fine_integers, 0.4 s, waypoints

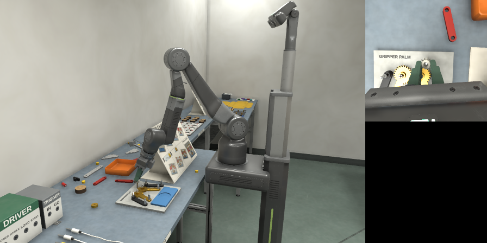R 464 253 69, 38 5 -92, 11 -99 0, 17. Base. Camera -126 1334 644, 31 -92 -24, -95 -32 0
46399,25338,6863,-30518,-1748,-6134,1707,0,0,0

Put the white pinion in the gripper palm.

46365,25344,4202,-30529,-1746,-6138,0,-7,-8,0
